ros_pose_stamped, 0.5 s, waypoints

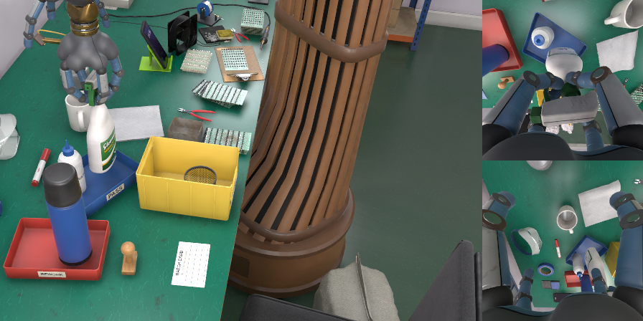R 635 -241 295, 2 0 -100, 0 100 0, 195, tips 0 -110 179, 109 0 179, 0 109 179, -109 0 179. L 695 20 264, 0 0 -100, 2 -100 0, 15, tips 0 22 177, 10 0 172, -1 -13 174, -32 -1 178. Camera 1136 1098 1096, -48 -57 -67, -79 60 6
right_pose: {position: {x: 0.6347, y: -0.2405, z: 0.2950}, orientation: {x: -0.001, y: 1.000, z: -0.001, w: 0.012}}
right_gripper: {position: 0.1954}
right_thumb: {thumb_x: 0.0000, thumb_y: -0.1096, thumb_z: 0.1789}
right_index: {index_x: 0.1094, index_y: -0.0001, index_z: 0.1790}
right_middle: {middle_x: 0.0000, middle_y: 0.1094, middle_z: 0.1790}
right_ring: {ring_x: -0.1094, ring_y: -0.0001, ring_z: 0.1790}
left_pose: {position: {x: 0.6951, y: 0.0203, z: 0.2640}, orientation: {x: -1.000, y: -0.010, z: -0.001, w: 0.001}}
left_gripper: {position: 0.0146}
left_thumb: {thumb_x: 0.0000, thumb_y: 0.0215, thumb_z: 0.1773}
left_index: {index_x: 0.0095, index_y: -0.0005, index_z: 0.1716}
left_middle: {middle_x: -0.0007, middle_y: -0.0127, middle_z: 0.1740}
left_ring: {ring_x: -0.0316, ring_y: -0.0015, ring_z: 0.1776}

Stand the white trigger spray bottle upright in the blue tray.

right_pose: {position: {x: 0.6347, y: -0.2408, z: 0.2948}, orientation: {x: -0.001, y: 1.000, z: -0.002, w: 0.012}}
left_pose: {position: {x: 0.6946, y: 0.0204, z: 0.2183}, orientation: {x: -1.000, y: -0.010, z: -0.003, w: -0.001}}
left_gripper: {position: 0.0000}
left_thumb: {thumb_x: 0.0000, thumb_y: 0.0002, thumb_z: 0.1638}
left_index: {index_x: -0.0014, index_y: -0.0005, index_z: 0.1646}
left_middle: {middle_x: -0.0037, middle_y: 0.0092, middle_z: 0.1589}
left_ring: {ring_x: 0.0044, ring_y: 0.0095, ring_z: 0.1546}
